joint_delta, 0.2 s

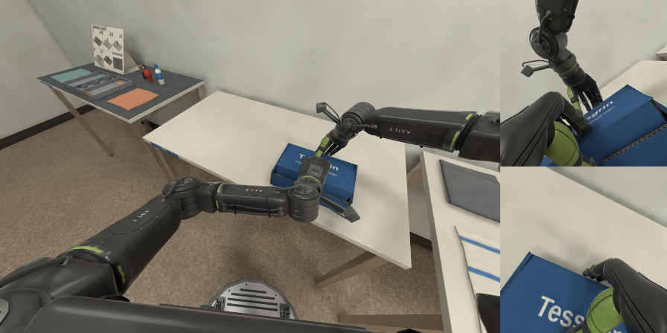R joints 104 39 -121 81 -89 53 -102, 589 -213 892, -18 36 -91, 84 -42 -34, 96, tips 15 -9 123, 21 101 126, 4 107 125, -13 107 122, -28 105 102. L joints 58 0 -83 102 -7 -79 73, 466 -184 923, 50 -22 -84, -77 33 -55, 41, tips 8 4 124, 20 -52 126, 4 -52 124, -13 -51 122, -27 -49 109. Torso joints 387. Base. Head 5 48. Camera 101 5 1354, 66 6 -75, 9 -100 0

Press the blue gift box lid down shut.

R500500499502496498503500t500501500i500504498m500500500l500500500 L499505489501500502512499t500500500i500501500m500500500r500499500l500500500 B500500500
